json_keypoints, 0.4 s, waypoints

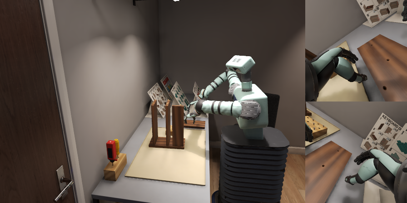R 417 -422 97, 7 25 -97, 99 -14 3, 50, tips 13 8 104, 17 70 105, 3 71 105. L 429 -244 61, 4 -26 -96, -100 -2 -3, 50, tips 13 -8 105, 18 -71 105, 4 -70 105. Base. Camera 356 1521 821, 21 -93 -31, -98 -21 -4
{"right": {"points": [409.4, -451.9, 212.6, 382.6, -416.8, 95.6, 452.2, -426.3, 97.9], "thumb": [12.9, 7.8, 104.4], "index": [17.3, 70.3, 105.2], "middle": [3.5, 71.2, 105.1]}, "left": {"points": [425.2, -213.0, 177.0, 394.6, -245.1, 60.2, 464.2, -243.6, 62.3], "thumb": [12.8, -8.1, 104.6], "index": [17.6, -70.5, 105.3], "middle": [3.8, -70.2, 105.3]}, "base": [0.0, 0.0, 0.000]}

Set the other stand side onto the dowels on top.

{"right": {"points": [410.7, -447.5, 166.8, 383.8, -412.1, 49.9, 453.8, -421.8, 52.2], "thumb": [12.9, 7.2, 104.4], "index": [17.3, 70.5, 105.2], "middle": [3.4, 71.8, 105.0]}, "left": {"points": [424.8, -214.5, 154.5, 393.9, -246.6, 37.7, 464.1, -245.1, 39.8], "thumb": [13.0, -8.0, 104.6], "index": [17.6, -71.0, 105.3], "middle": [3.7, -69.5, 105.3]}, "base": [0.0, -0.1, 0.000]}
